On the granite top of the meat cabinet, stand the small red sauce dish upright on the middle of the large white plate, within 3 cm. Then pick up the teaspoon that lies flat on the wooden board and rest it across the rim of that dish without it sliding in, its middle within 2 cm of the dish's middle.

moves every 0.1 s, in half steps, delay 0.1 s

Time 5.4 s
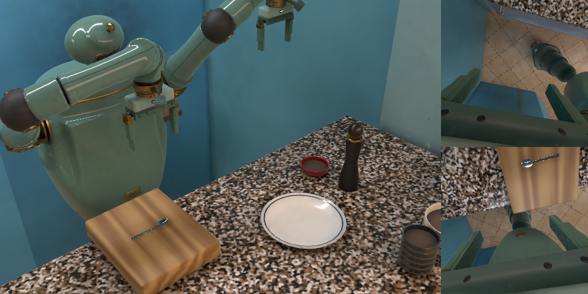C532 R454656512500600498422499438110e389620485 L540643637500600502421501438110e494608582

hold
L504508486499502498500
L512522464496504498500
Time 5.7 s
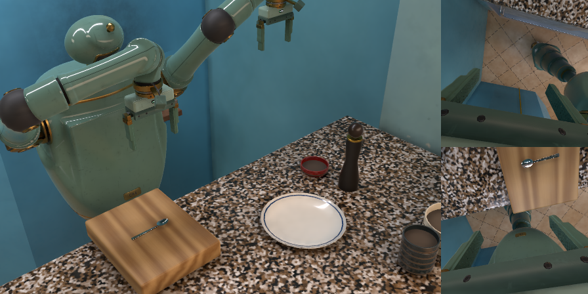C532 R454656512500600499422499438110e389620485 L540643636500600501421501438110e494608582

L523538440495508497500
R499500498 L529548419492510496500
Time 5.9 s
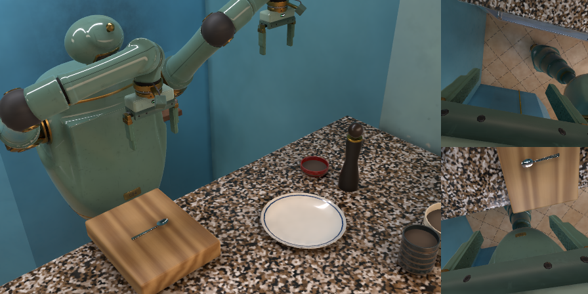C532 R454656512500600498422499438110e389620485 L542646631501600500420500440110e494610580

L531552412491512495500
L532552411491512495500
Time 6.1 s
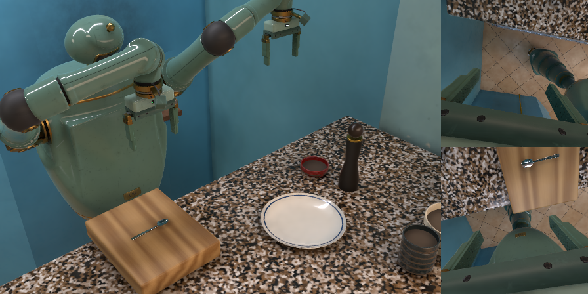C532 R454656512500600498422499438110e389620485 L545652621502600496418500443110e495614574

R498498501 L532554411491510495500
L531554412489510493500
